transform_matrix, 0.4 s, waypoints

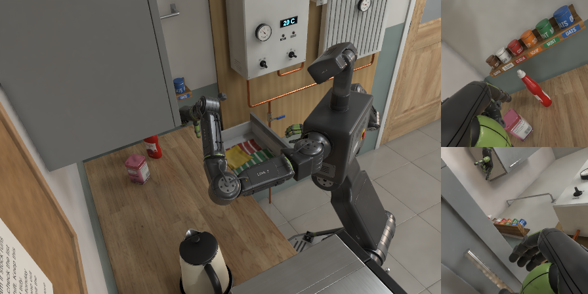R 348 -324 813, 76 54 -37, 20 35 92, 40, tips 16 21 124, 21 75 125, 4 77 125, -13 77 121, -27 79 110. L 524 271 1220, 26 -4 -96, -95 14 -27, 72, tips 15 13 123, 15 -106 124, 6 -44 74, -10 -40 66, -22 -39 59. Base. Camera -269 1084 2002, 48 -61 -62, -83 -56 -9
right matrix: -0.624 0.200 0.755 0.348 0.766 0.348 0.541 -0.324 -0.155 0.916 -0.370 0.813; gripper: 0.040; thumb: 0.016 0.021 0.124; index: 0.021 0.075 0.125; middle: 0.004 0.077 0.125; ring: -0.013 0.077 0.121; little: -0.027 0.079 0.110
left matrix: -0.142 -0.954 0.264 0.524 -0.990 0.136 -0.040 0.271 0.003 -0.267 -0.964 1.220; gripper: 0.072; thumb: 0.015 0.013 0.123; index: 0.015 -0.106 0.124; middle: 0.006 -0.044 0.074; ring: -0.010 -0.040 0.066; little: -0.022 -0.039 0.059
base: 0.000 0.000 0.000

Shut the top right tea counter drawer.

right matrix: -0.625 0.201 0.755 0.380 0.766 0.346 0.542 -0.300 -0.152 0.916 -0.370 0.796; gripper: 0.041; thumb: 0.015 0.019 0.125; index: 0.021 0.075 0.126; middle: 0.004 0.075 0.125; ring: -0.013 0.076 0.121; little: -0.027 0.078 0.110
left matrix: -0.142 -0.954 0.264 0.524 -0.990 0.136 -0.041 0.271 0.003 -0.267 -0.964 1.220; middle: 0.007 -0.044 0.074; ring: -0.010 -0.040 0.065
